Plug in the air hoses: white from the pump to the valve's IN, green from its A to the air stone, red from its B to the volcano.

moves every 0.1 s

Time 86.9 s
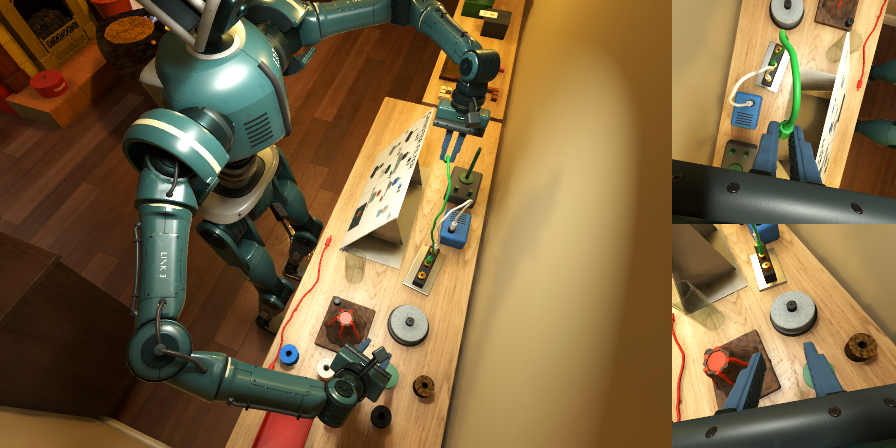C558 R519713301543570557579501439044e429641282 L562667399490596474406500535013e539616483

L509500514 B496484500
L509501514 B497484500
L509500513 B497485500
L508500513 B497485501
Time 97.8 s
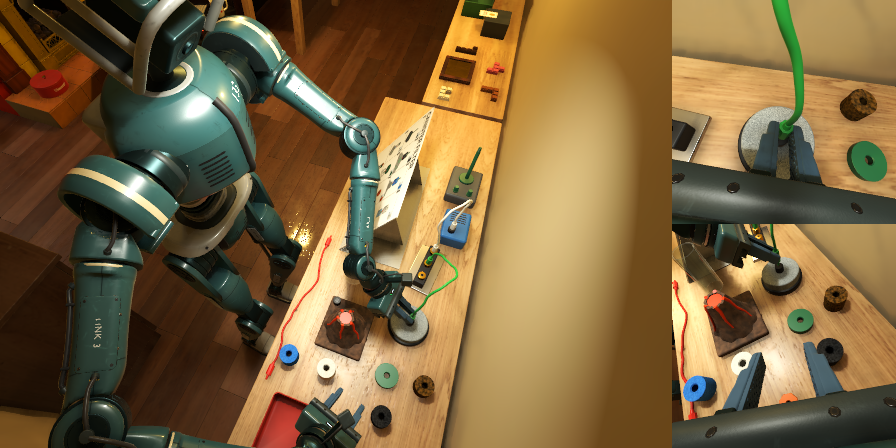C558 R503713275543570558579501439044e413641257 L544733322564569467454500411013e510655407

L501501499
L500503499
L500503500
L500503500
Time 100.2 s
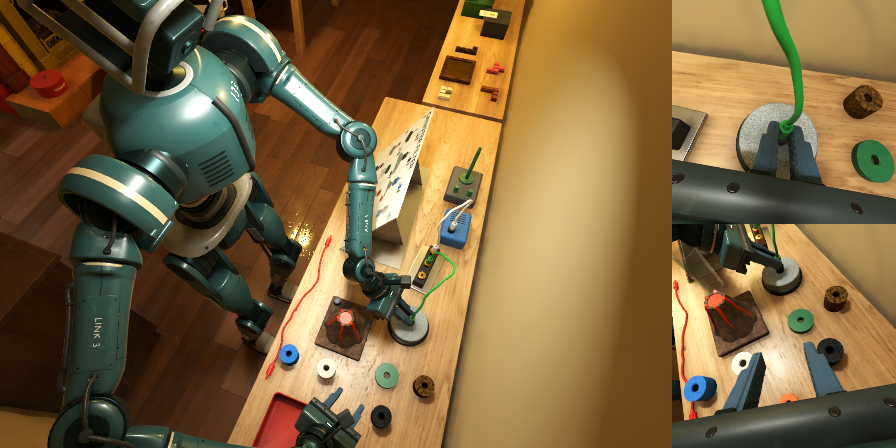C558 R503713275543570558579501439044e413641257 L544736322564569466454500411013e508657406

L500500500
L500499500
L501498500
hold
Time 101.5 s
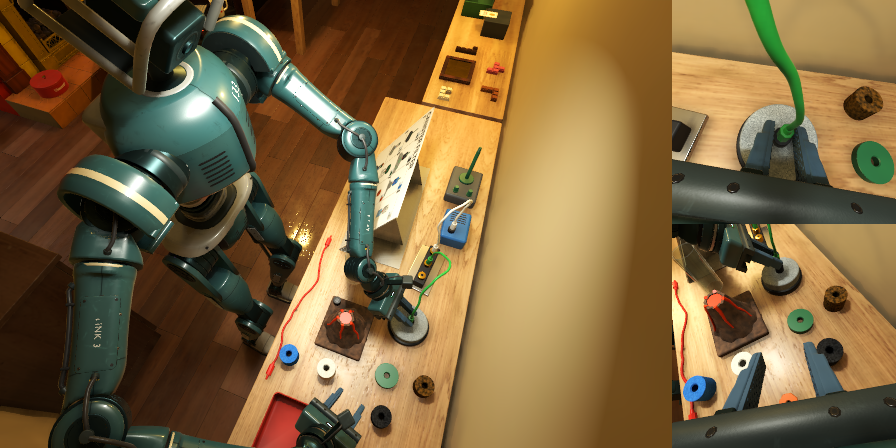C558 R503713275543570558579501439044e413641257 L545736322564569467454500411022e508656405

L498501500500500500506
hold
hold
hold
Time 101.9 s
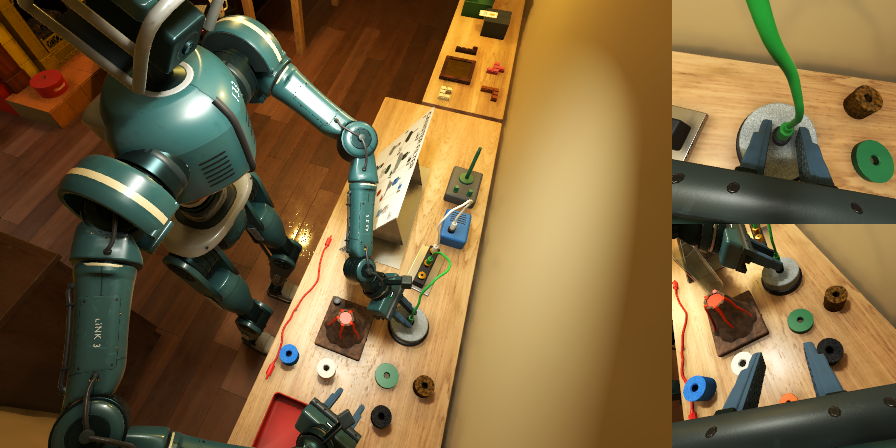C558 R503713275543570558579501439044e413641257 L545736322564569467454500411028e508657405

L500500500
L499498500
L499496501
L497495502
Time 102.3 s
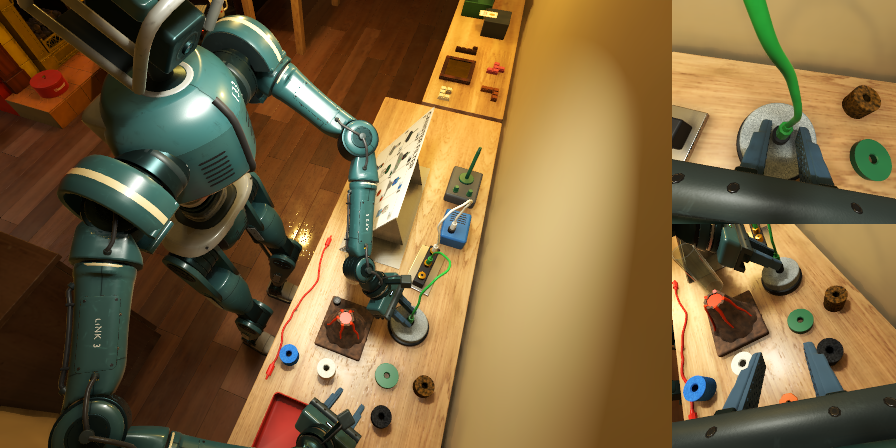C558 R503713275543570558579501439044e413641257 L544735322564570467454500411028e509656406

L495494503500500500504
L492492504
L491490505
L490488506500500501497
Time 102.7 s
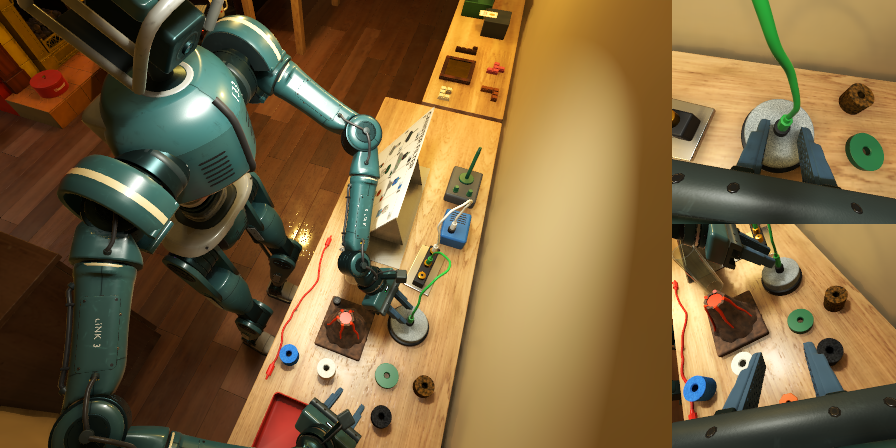C558 R503713275543570558579501439044e413641257 L541732324564570467454500411032e511655408

L489485506501501502500
L489480507502503502500e511483509
L488475507502503503500
L488471508503503504500
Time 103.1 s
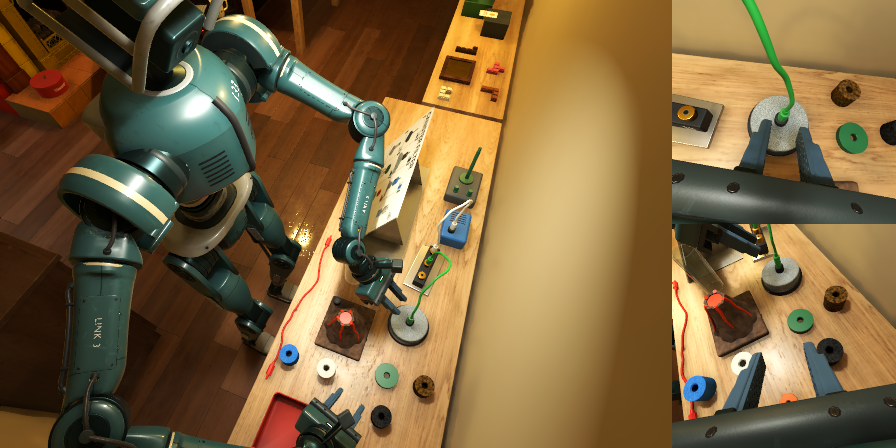C558 R503713275543570558579501439044e413641257 L536723327560572466451500413029e515648413

L487468507503504505500e512476511
L488466507503504504500
L488467508503504504500
L487471508503504505500
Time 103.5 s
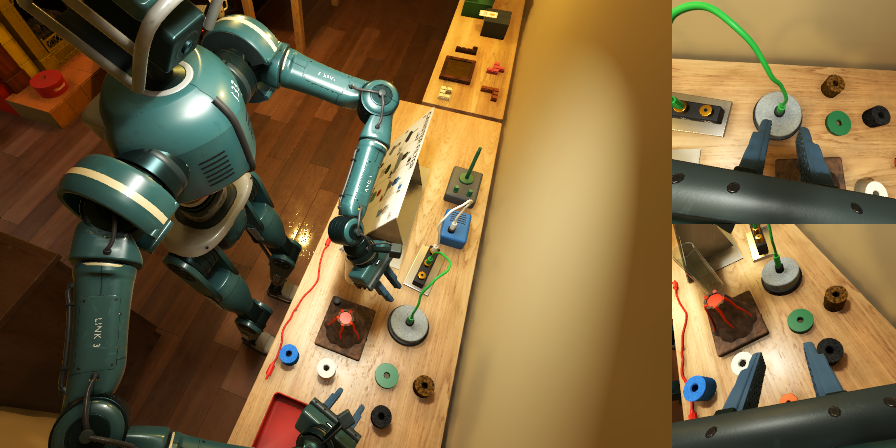C558 R503713275543569558579501439044e413641257 L530708331553578466445501416029e520639418

L487477508504504505500e506480509
L486485509505506505500
L484491510506508505500
L484496512507510506500
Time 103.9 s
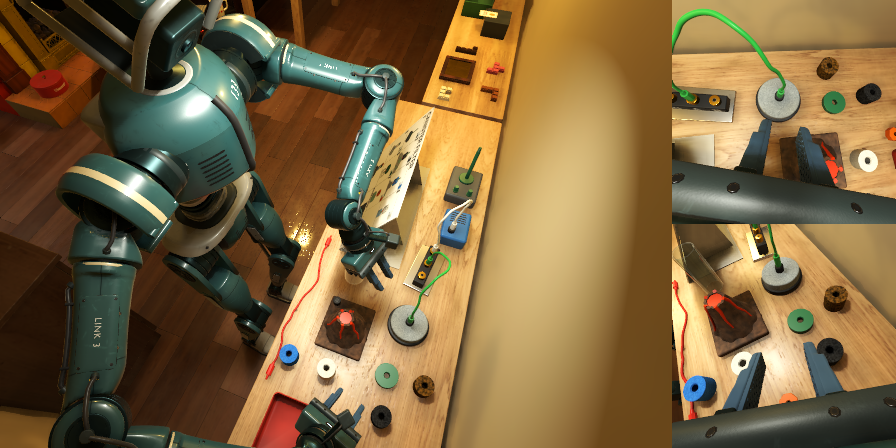C558 R503713275543569558579501439044e413641257 L525703334545583467439502421029e522632421

L484497513508512506500
L484497514509513506500e503486507
L483498515509513506500
L483498516509513506500
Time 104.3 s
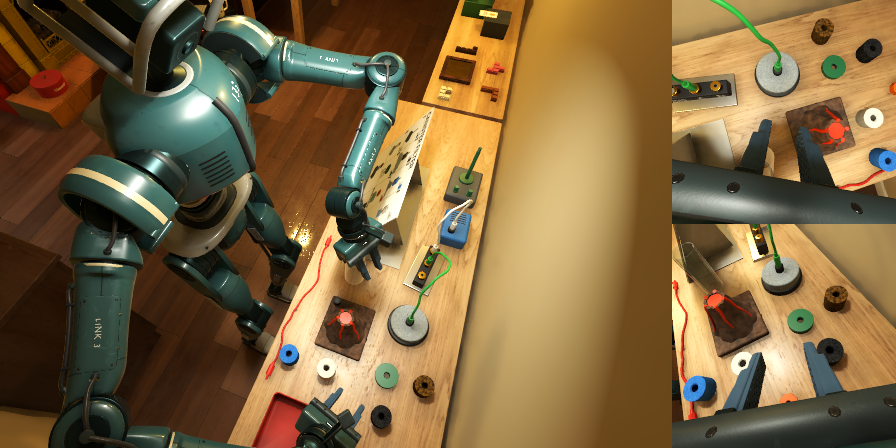C558 R503713275543569558579501439044e413641257 L516702341531591471424505436029e523627425

L483498517509512507500
L482498518509512507500
L482499518510513506500
L483499518510513506500
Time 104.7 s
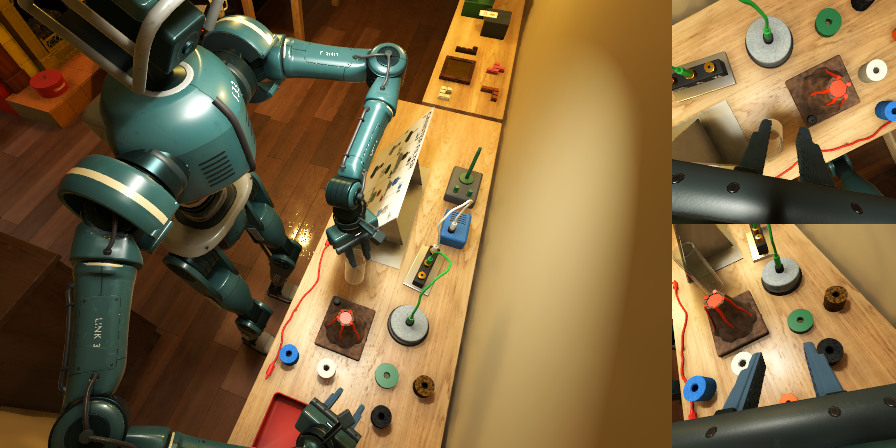C558 R503713275543570558579501439044e413641257 L509701349518596480412506452029e524624428

L483500518509513506500e501493503
L483500518509512506500
L485500518509512506500
L486500518510512506500
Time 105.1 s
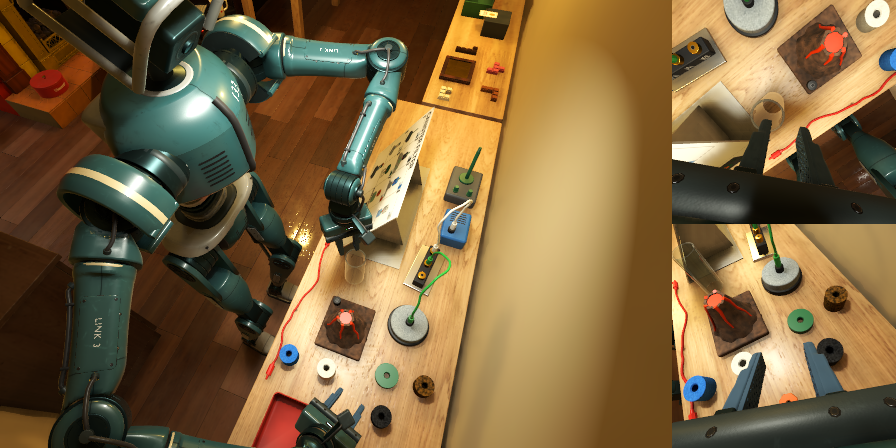C558 R503713275543570558579501439044e413641257 L503701356508599489406504467029e524622429

L486501518510512505500
L486503520511512502500
L487505521512511500500
L487509522513511500500
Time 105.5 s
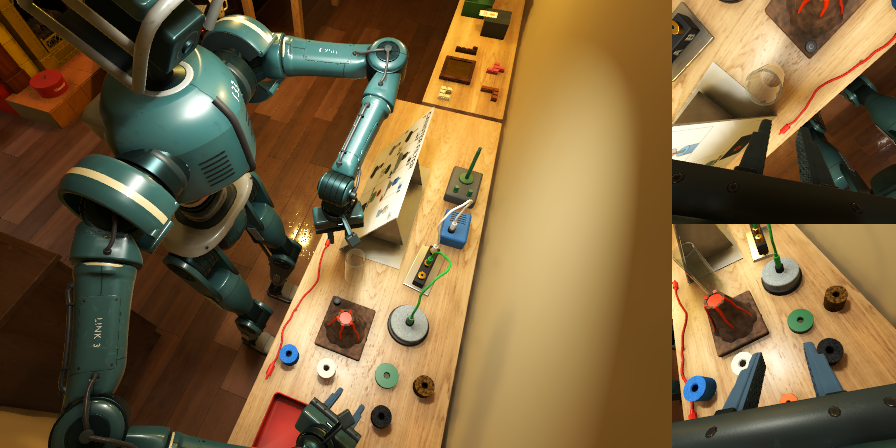C558 R503713275543570558579501439044e413641257 L497702364503600504401504484029e524621428

L487512522513511500500
L487515523513511500500e497502485
L488517523513511500500
L489519522513511500500
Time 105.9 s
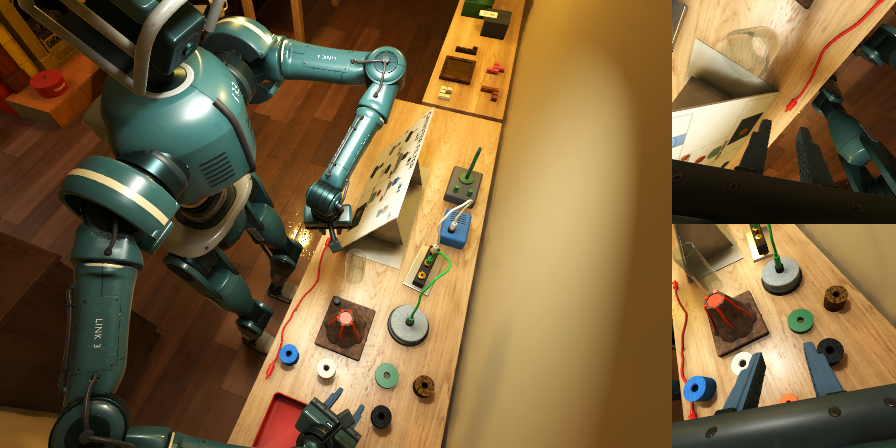C558 R503713275543570558579501439044e413641257 L491709376506597524400505503029e523622422

L490520521513511500500
L492522519513510499500
L493522517513510499500
L495522515513511500500
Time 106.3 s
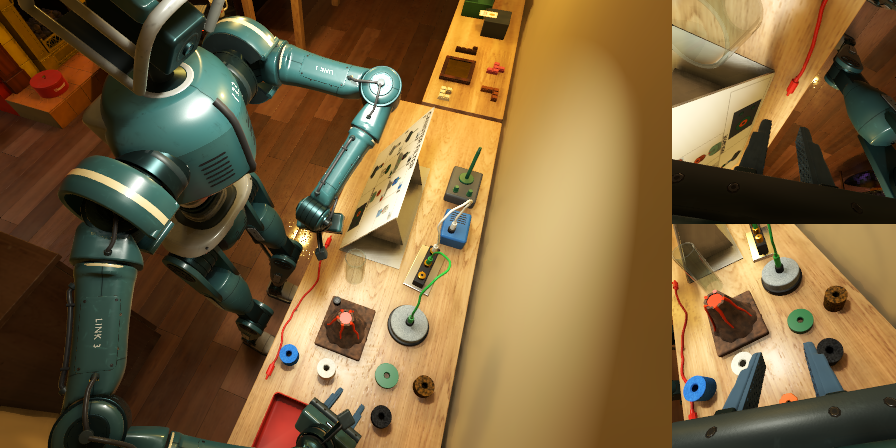C558 R503713275543570558579501439044e413641257 L488718384512591541402504520029e521628414

L497523513512511500500
L499523511511508498500
L500523509511506497503
L501523507510504497500
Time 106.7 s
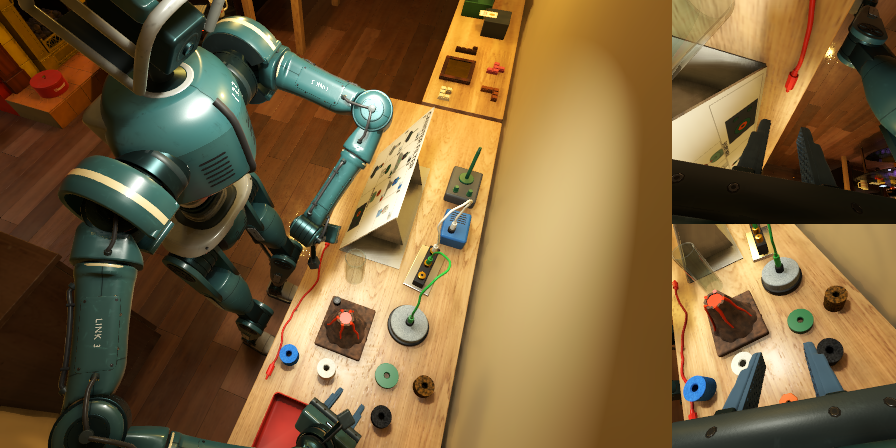C558 R503713275543570558579501439044e413641257 L488728388519582553405502531032e516636406

L502524506508503497497
L502523505507502497500e489527494
L501521504506502497500
L501519503505502497500
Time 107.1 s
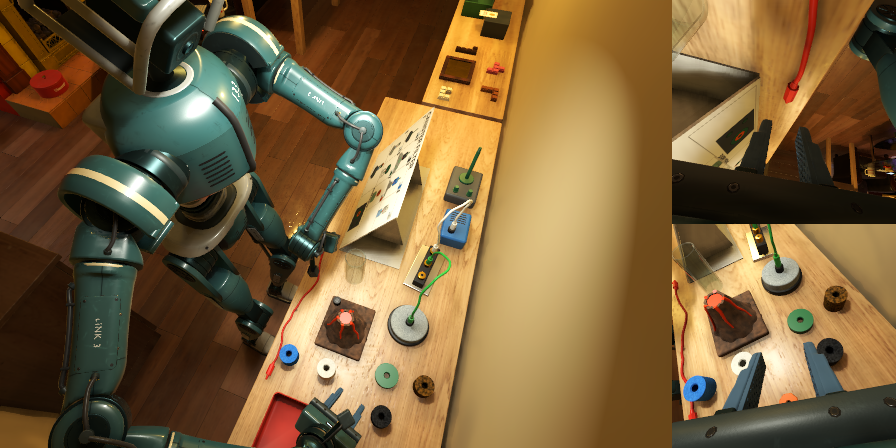C558 R503713275543570558579501439044e413641257 L488736391524576560406502534028e512646403

L501516502505501497500e490520497
L501513501504501498500
L500511501503501499500e493516502
L500508500
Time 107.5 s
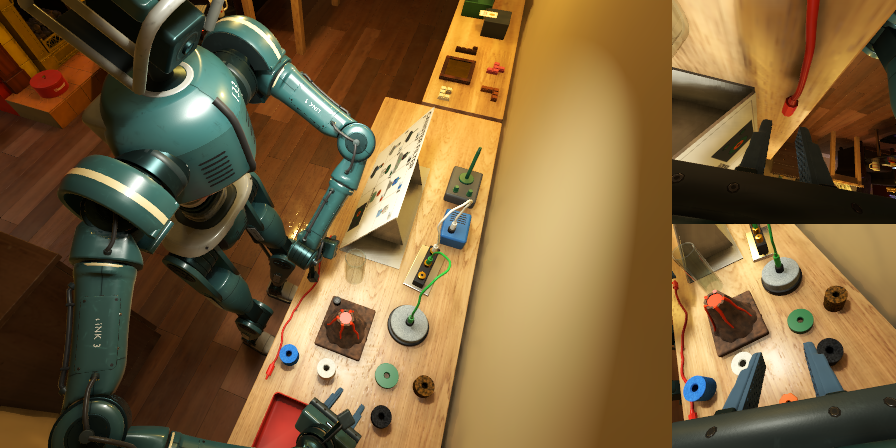C558 R503713275543570558579501439044e413641257 L489742391527571565407503536028e508653402

L500505501501500499500
hold
hold
hold
L500501499
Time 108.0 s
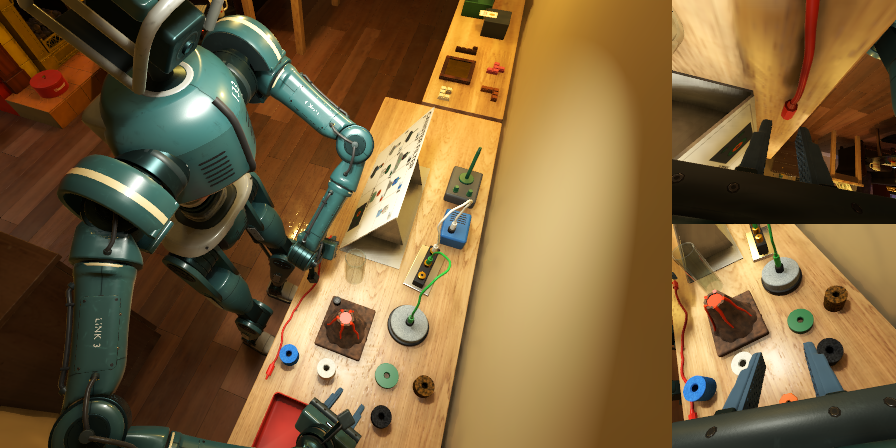C558 R503713275543570558579501439044e413641257 L489743391528571565407504536028e507655402

L500503499500500501500
L499506499
L499509500
L499510500
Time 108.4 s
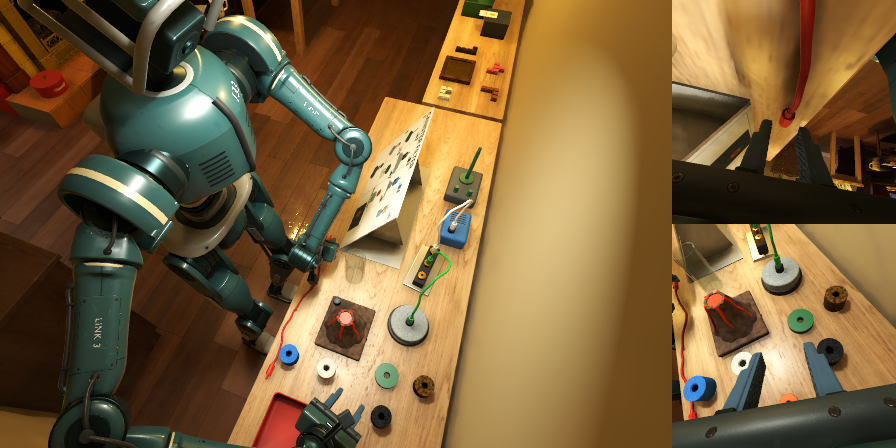C558 R503713275543570558579501439044e413641257 L489745391527571565407503536028e506657402

L500509500500501500500e496510504
L500507499500501501500
L500505500e498509506
hold
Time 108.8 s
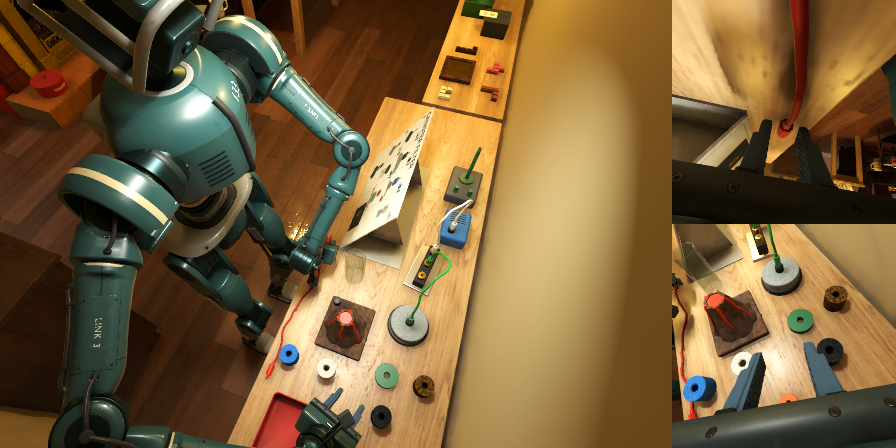C558 R503713275543570558579501439044e413641257 L488749391527571565407502537028e505660403

hold
hold
L500500499500500500488
hold
L500500500
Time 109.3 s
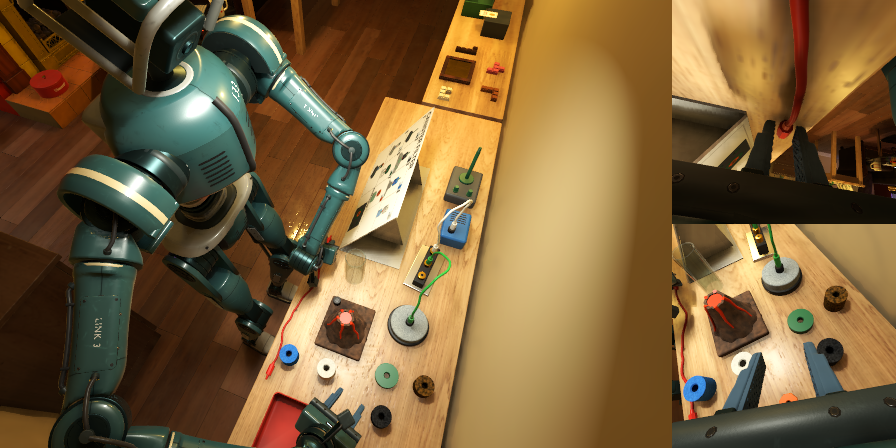C558 R503713275543570558579501439044e413641257 L488749391527571565407502537017e504661403

hold
L500500500500500500484
hold
L500500500
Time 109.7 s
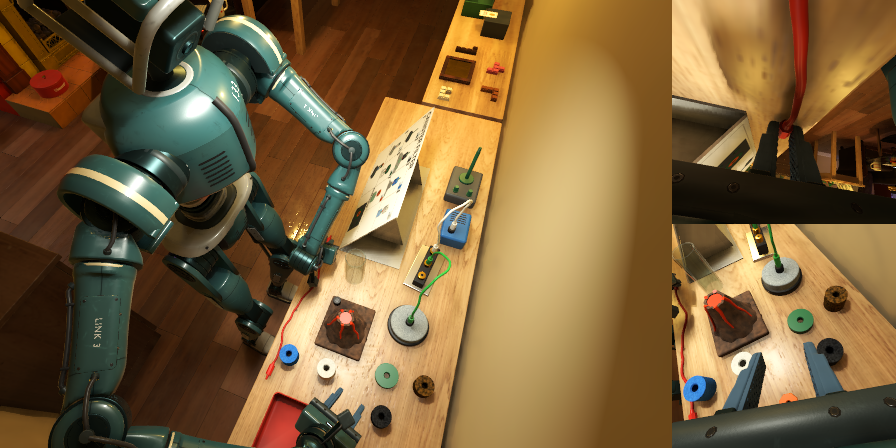C558 R503713275543570558579501439044e413641257 L488749391527571565407502537013e504661403

hold
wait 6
L500499500499500500500
L500498500
L500496500498500501500
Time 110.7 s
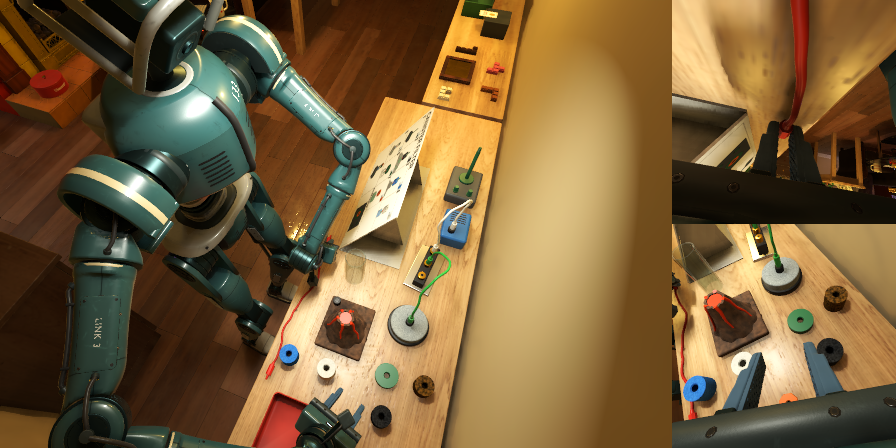C558 R503713275543570558579501439044e413641257 L488748391527572564407502537013e505660404

L499495500497500501500
L499493500496500502500
L499491500496500503500
L499489500494500503500
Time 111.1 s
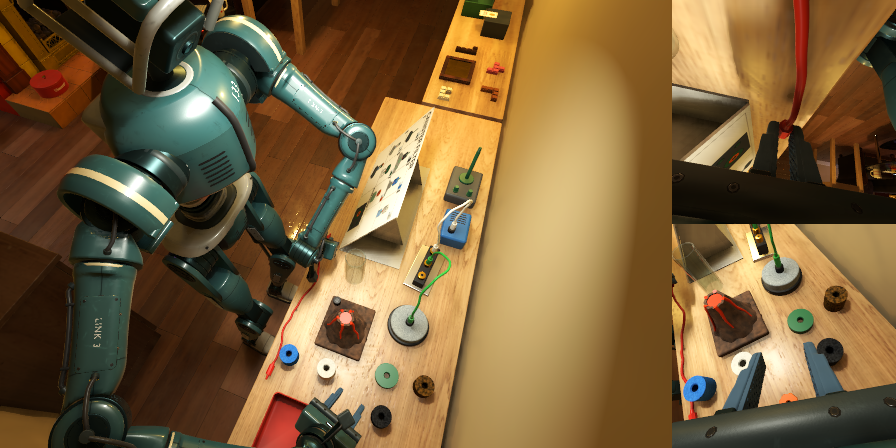C558 R503713275543570558579501439044e413641257 L488745391525576560407501537013e508658406

L498487499493500503500
L498485499492500504500
L498483499492500504500
L498480498490500504500
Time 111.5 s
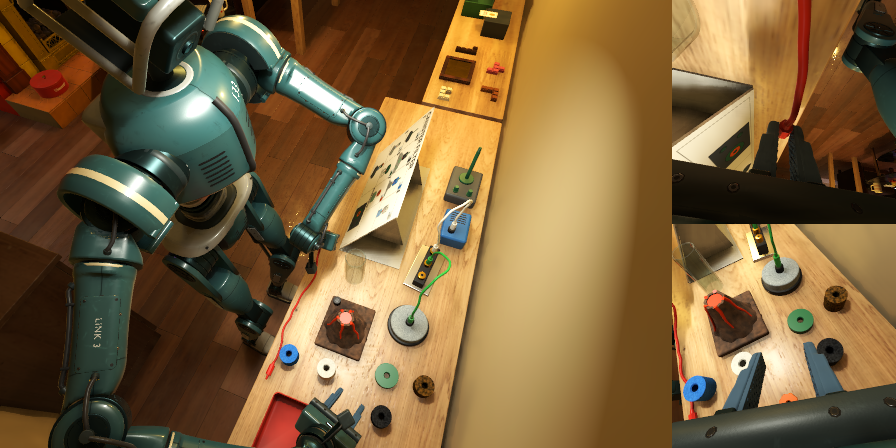C558 R503713275543569558579501439044e413641257 L487739390521583551407501537013e514652412

L496478497489500505500
L495476496488500505500
L495474494487500505500
L494472491487500505500
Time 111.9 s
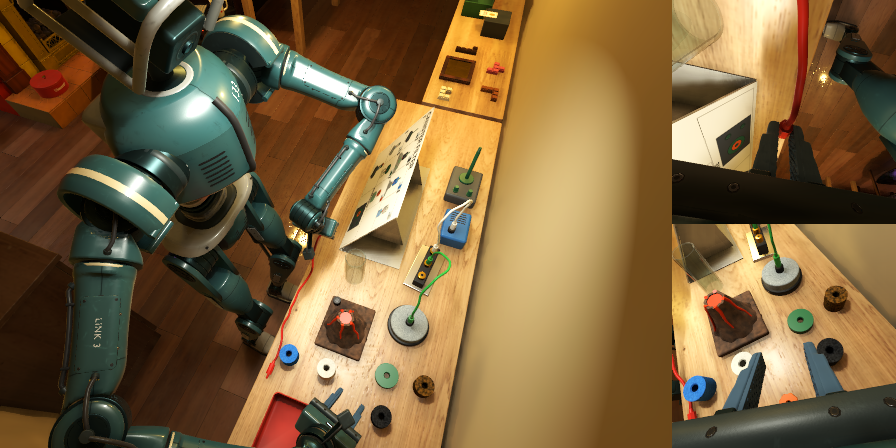C558 R503713275543569558579501439044e413641257 L485729388515592535407501537013e519645421

L493472489487500505500e509481519
L493472488486500506500
L493471487486500506500
L493472487488500505500
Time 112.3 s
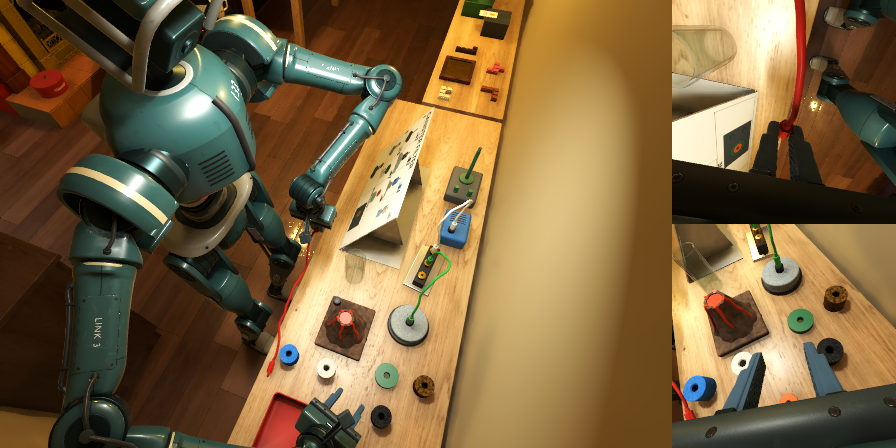C558 R503713275543570558579501439044e413641257 L482716382506599514407501537013e523638430

L494473486489500504500
L494475485491500503500
L493476483493500503500
L492477481494500503500
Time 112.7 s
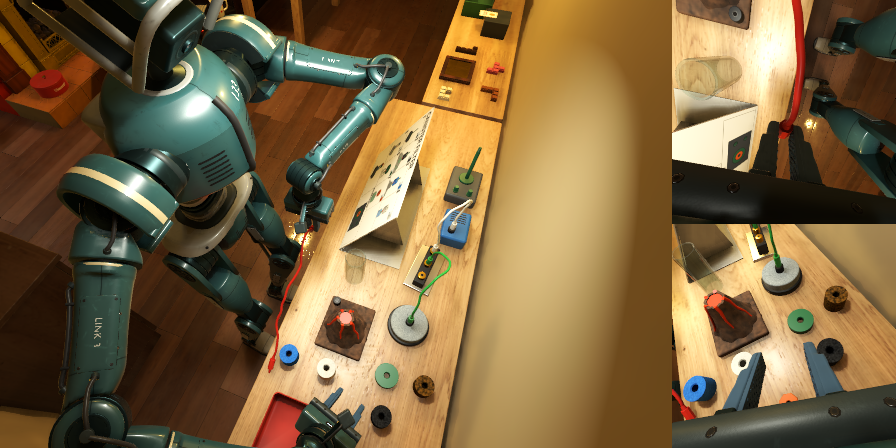C558 R503713275543570558579501439044e413641257 L479705375502600502407501537013e524633432

L491477479493500503500
L491477478493500502500
L491477478493500502500e500489489
L491476478493500503500
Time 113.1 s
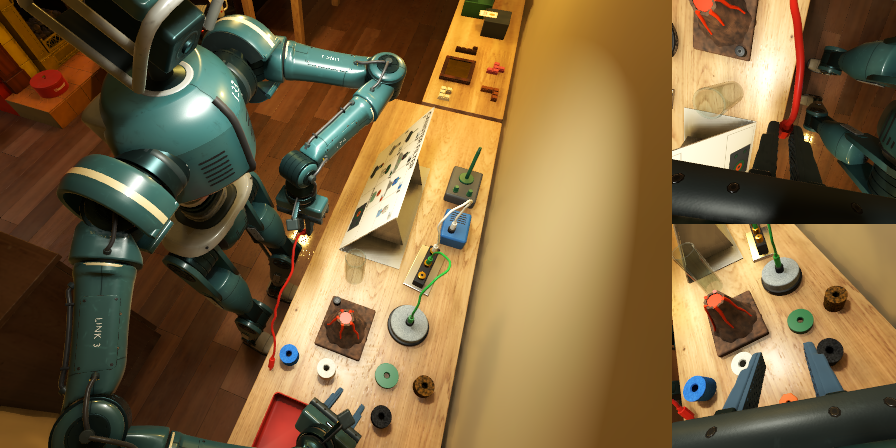C558 R503713275543570558579501439044e413641257 L475696367499600493407501537013e524630429

L491476479493500503500
L492475481494500503500
L493475482494500502500
L494474483495500501500
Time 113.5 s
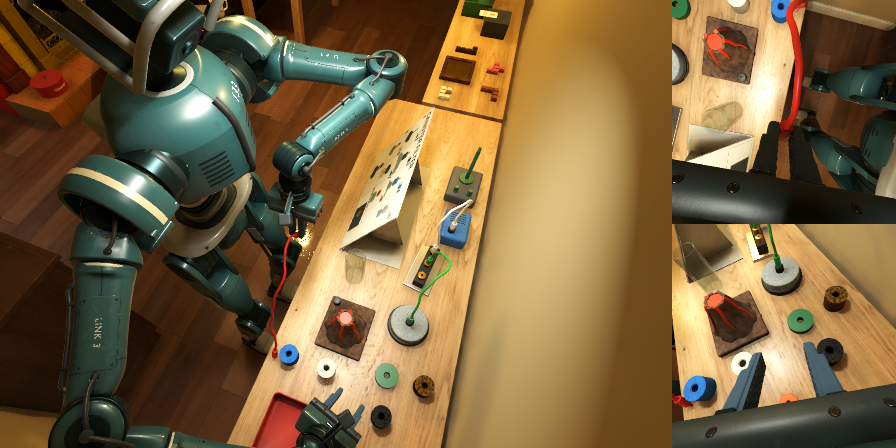C558 R503713275543570558579501439044e413641257 L471685358495598483407501536013e524626425

L495473484497500501500
L496472485498500501500
L496471485498500501500
L497471486498500501500
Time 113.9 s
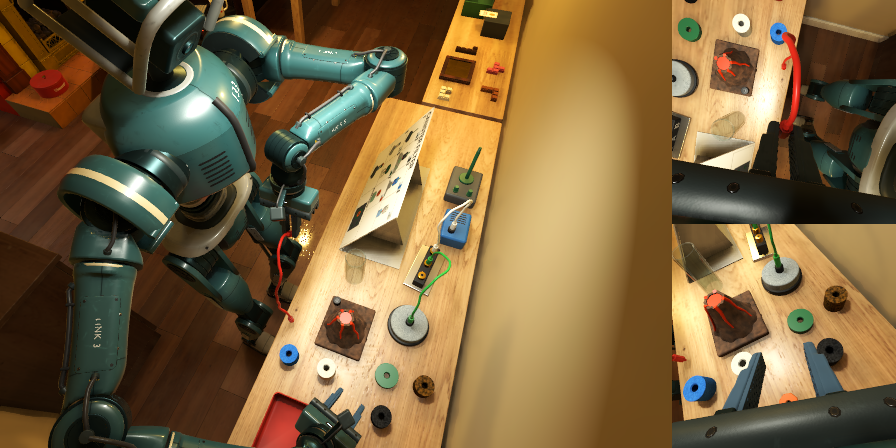C558 R503713275543570558579501439044e413641257 L470674353494598481407501536013e523621421

L498471487498500501500
L500472491497500501500
L501472494
L504471497499499501500
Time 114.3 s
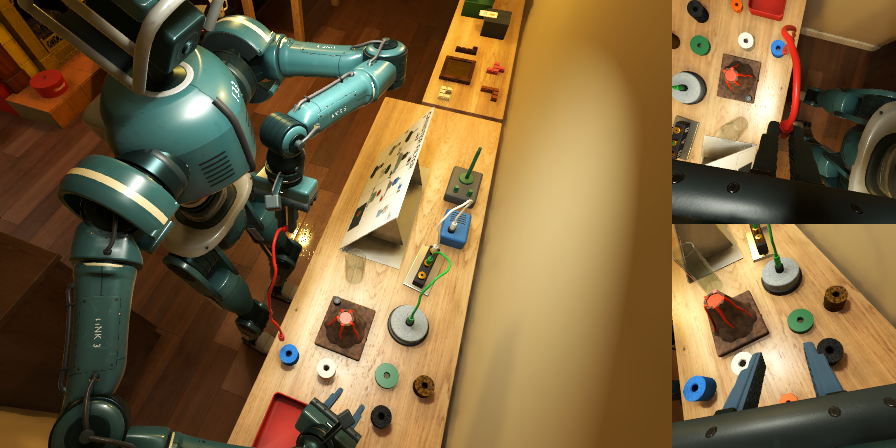C558 R503713275543570558579501439044e413641257 L470662348492597478407501536013e522615419

L506469499499497500500
L510467502499496500500
L512466504500496500500e499480510
L515467505500497500500
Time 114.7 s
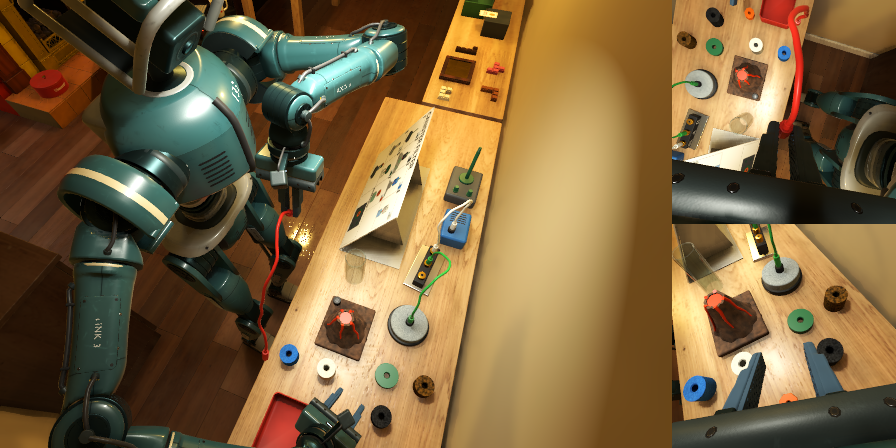C558 R503713275543570558579501439044e413641257 L474647349493597477405501531013e521608421

L516469506500497500500
L518473507500496500500
L519478508500496500500
L519485508500496500500
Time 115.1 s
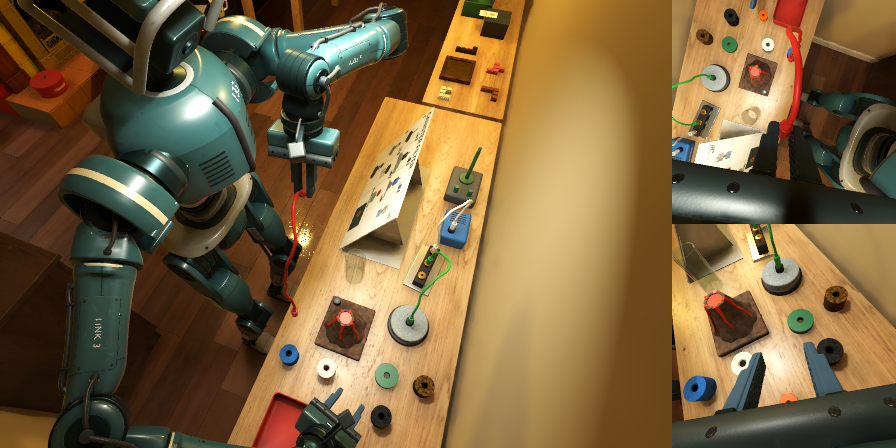C558 R503713275543569558579501439044e413641257 L482636352494597476404501526013e521603427

L519491508500496500500
L520495509500496500500
L521496510500496500500
L522497511500496500500
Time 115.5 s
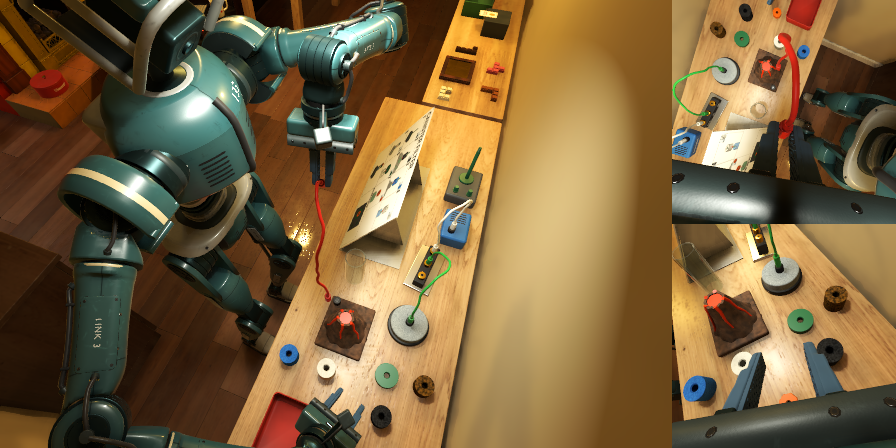C558 R503713275543570558579501439044e413641257 L490634356496597476402501521013e522604433

L523498512500496499500
L525498513500495499500
L526498513500495500500
L527498515500496500500
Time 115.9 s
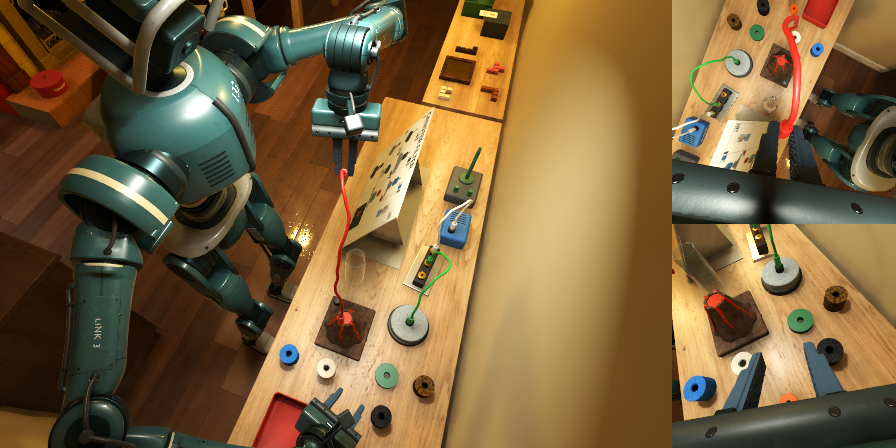C558 R503713275543570558579501439044e413641257 L501633361497597476401501514013e523605441

L527499516500496500500
L526499516500496500500e499502520
L524499515500496500500
L523499514500496500500
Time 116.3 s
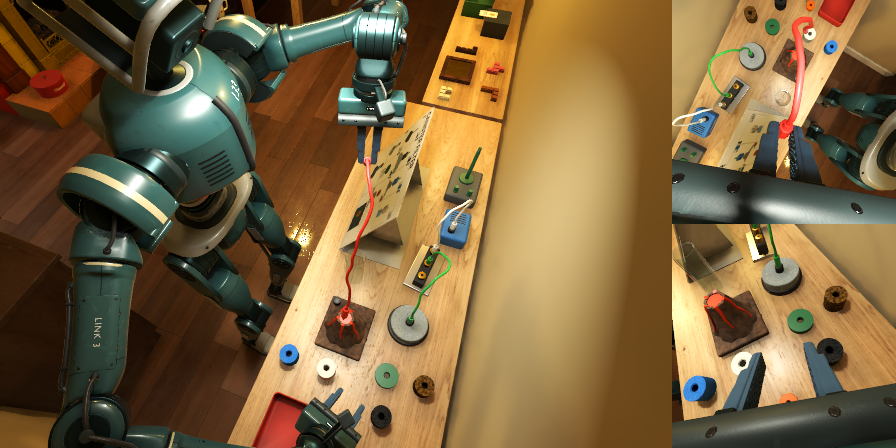C558 R503713275543570558579501439044e413641257 L510632367499597476400501509013e523607449

L522499513500497500500
L520499511500498499500
L517500510500498499500
L514500509500497500500
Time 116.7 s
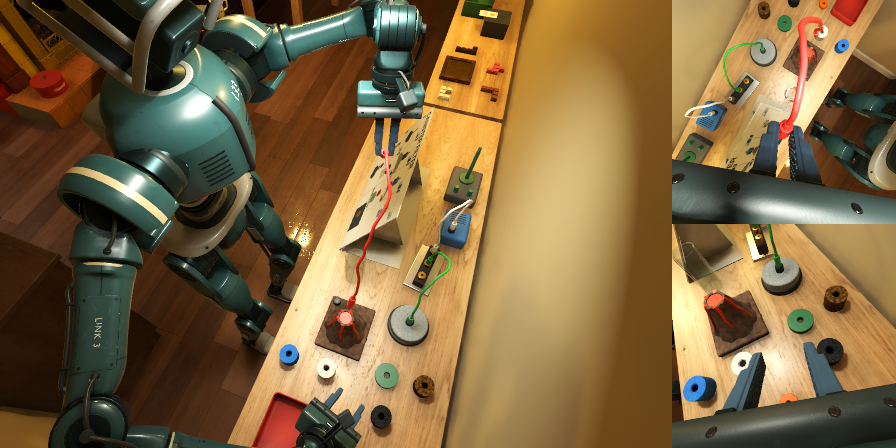C558 R503713275543570558579501439044e413641257 L520632372500597476400501505013e522608454

L512500508
L510499506500499500500
L508500505500499500500
L505500503
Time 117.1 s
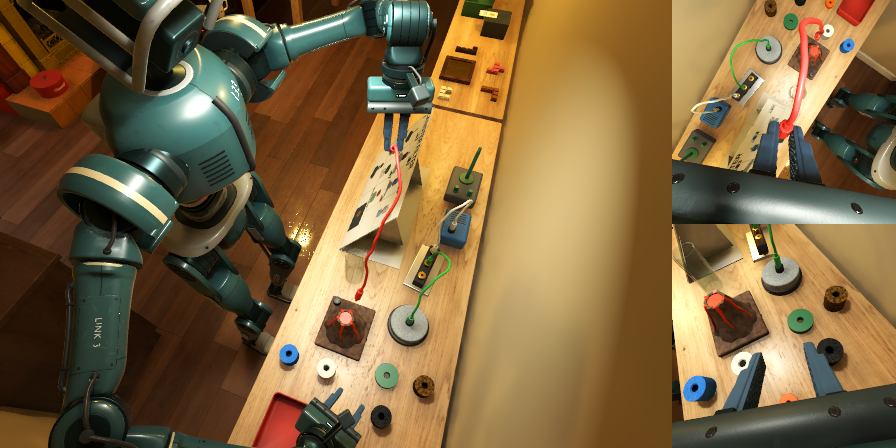C558 R503713275543570558579501439044e413641257 L524632375500597476400501503013e522609456

L503500502
hold
hold
L500500500
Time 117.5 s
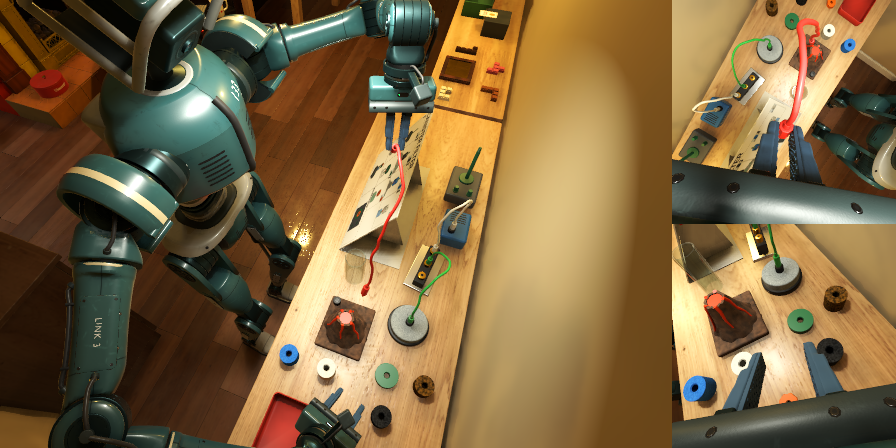C558 R503713275543570558579501439044e413641257 L524632375500597476400501503013e522609457

hold
hold
hold
hold
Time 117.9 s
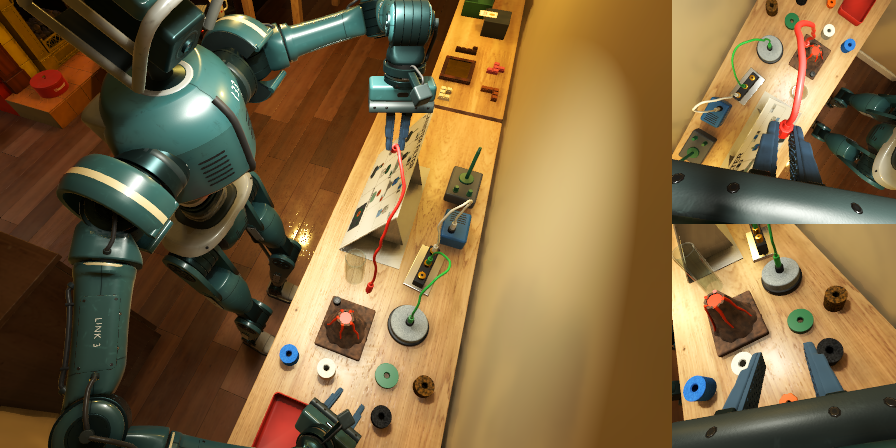C558 R503713275543570558579501439044e413641257 L524632375500597476400501503013e522609457

hold
hold
hold
hold
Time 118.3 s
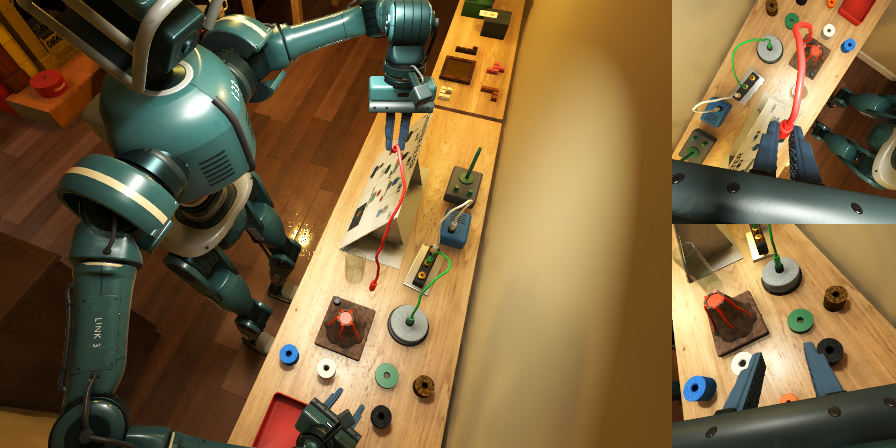C558 R503713275543570558579501439044e413641257 L524632375500597476400501503013e522609457

hold
hold
hold
hold
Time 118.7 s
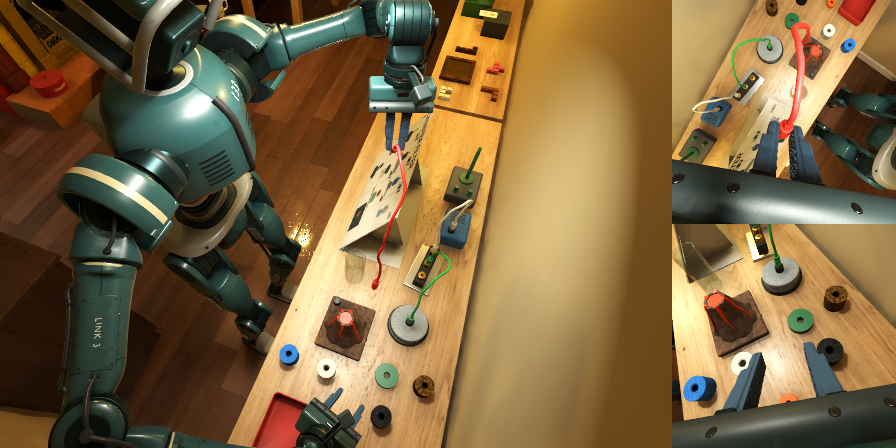C558 R503713275543570558579501439044e413641257 L524632375500597476400501503013e522609457

hold
hold
hold
hold
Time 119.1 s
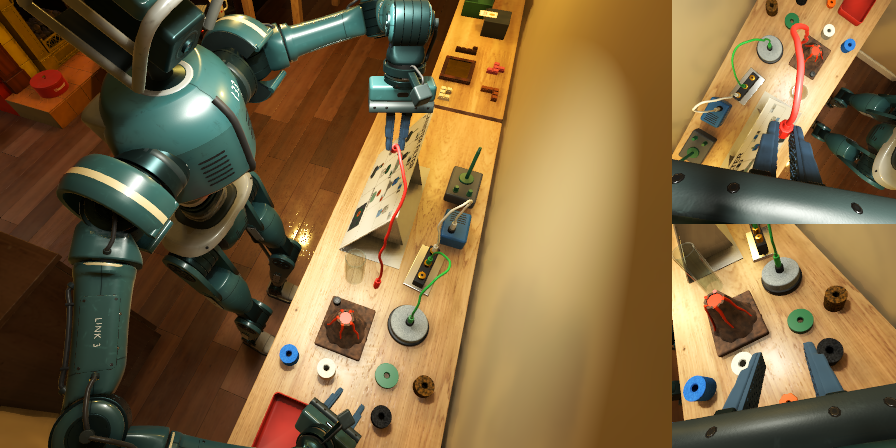C558 R503713275543570558579501439044e413641257 L524632375500597476400501503013e522609457

hold
hold
hold
hold
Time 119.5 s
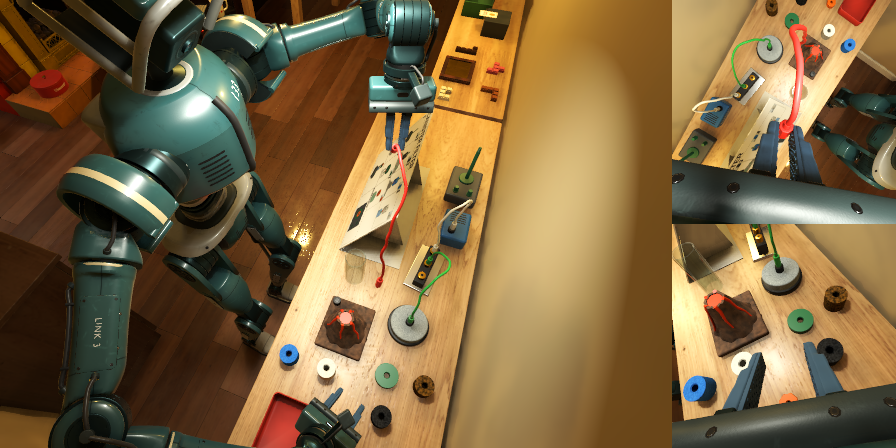C558 R503713275543570558579501439044e413641257 L524632375500597476400501503013e522609457

hold
hold
hold
hold
